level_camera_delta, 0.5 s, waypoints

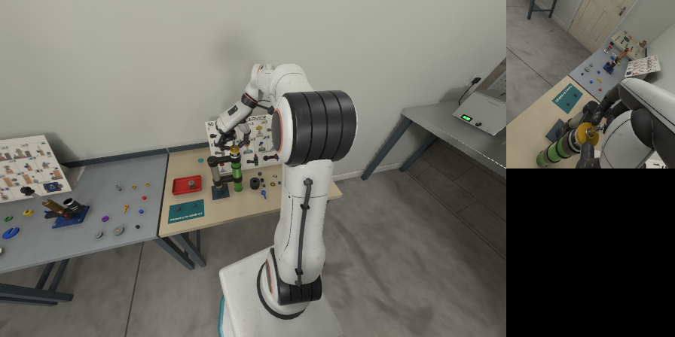R -81 476 551, 0 100 1, -94 0 -35, 19, tips 24 38 155, 24 94 156, 9 63 94, -14 59 84, -31 58 76. Base. Head -23 48. Camera 1521, 0 74 67, 100 0 0

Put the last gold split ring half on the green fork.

R500500500499500500503t500498500i500502500m500500499r500500500l500500500 B501500500
